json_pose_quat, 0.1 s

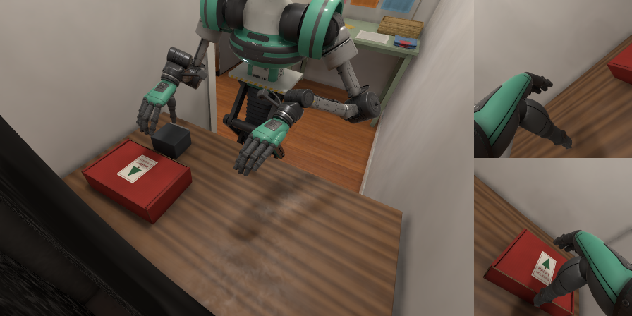R 506 -102 223, 25 3 -97, 96 10 25, 96, tips 15 -12 123, 21 106 124, 4 106 125, -13 107 122, -28 105 102. L 499 223 230, 43 -6 -90, -89 14 -43, 96, tips 15 12 123, 21 -105 124, 4 -106 126, -13 -107 122, -28 -104 102. Base. Camera 912 417 694, -62 -36 -70, -53 85 4
{"right": {"position": [0.506, -0.102, 0.223], "rotation": [0.085, 0.663, 0.738, 0.094], "gripper": 0.096, "thumb": [0.015, -0.012, 0.123], "index": [0.021, 0.106, 0.124], "middle": [0.004, 0.106, 0.125], "ring": [-0.013, 0.107, 0.122], "little": [-0.028, 0.105, 0.102]}, "left": {"position": [0.499, 0.223, 0.230], "rotation": [0.147, -0.633, 0.741, -0.167], "gripper": 0.096, "thumb": [0.015, 0.012, 0.123], "index": [0.021, -0.105, 0.124], "middle": [0.004, -0.106, 0.126], "ring": [-0.013, -0.107, 0.122], "little": [-0.028, -0.104, 0.102]}, "base": [0.000, 0.000, 0.000]}

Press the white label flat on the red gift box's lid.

{"right": {"position": [0.508, -0.102, 0.243], "middle": [0.004, 0.107, 0.125], "ring": [-0.012, 0.106, 0.122]}, "left": {"position": [0.500, 0.223, 0.250], "rotation": [0.147, -0.637, 0.739, -0.166], "index": [0.021, -0.105, 0.125]}}
